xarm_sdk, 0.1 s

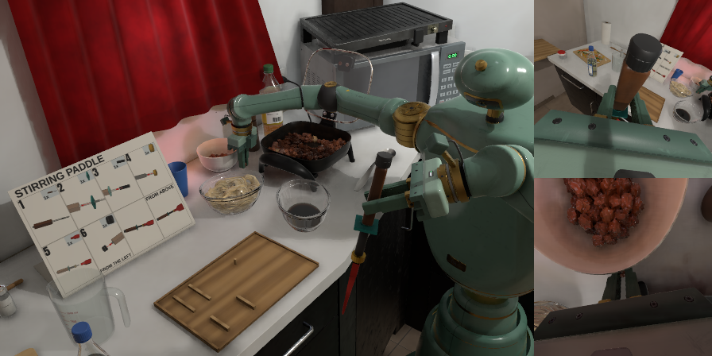R 349 -739 937, 4 -6 -100, -90 -44 -1, 9. L 558 110 1302, 63 -69 -35, -74 -67 -2, 26. Base. Camera 1075 655 1801, -43 -74 -51, -84 54 -8
right.set_servo_cartesian([348.9, -739.4, 936.6, -179.7, -4.1, -64.2])
right.set_gripper_position(73)
left.set_servo_cartesian([558.4, 109.5, 1301.6, -176.0, -69.3, -51.6])
left.set_gripper_position(203)
base.move(0.0, 0.0, 0.0)

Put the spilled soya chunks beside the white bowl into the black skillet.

right.set_servo_cartesian([348.2, -737.7, 963.1, -179.7, -4.1, -64.2])
right.set_gripper_position(71)
left.set_servo_cartesian([558.6, 109.6, 1301.6, -176.0, -69.3, -51.7])
left.set_gripper_position(1)
